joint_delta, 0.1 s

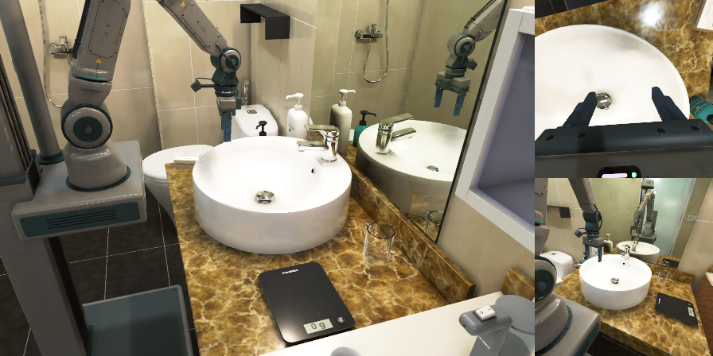R joints -7 16 7 124 -2 42 22, 434 95 234, -4 0 -100, 11 99 0, 82. Torso joints 516. Camera 210 -1033 730, 26 82 -50, 95 -30 1

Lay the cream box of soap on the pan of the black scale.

R438523512507507483598500
